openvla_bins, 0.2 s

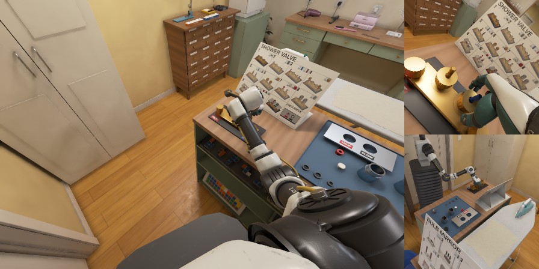R 224 -84 817, 0 63 77, 52 -66 54, 61, tips 14 9 124, 24 85 126, 6 85 125, -10 41 66, -22 40 58. Base. Head -25 50. Camera 643, 0 -63 -77

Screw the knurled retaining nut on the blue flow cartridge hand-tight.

128 128 127 128 74 63 163 128 128 128 128 128 128 128 128 128 128 128 128 128 128 128 128 128 128 128 128
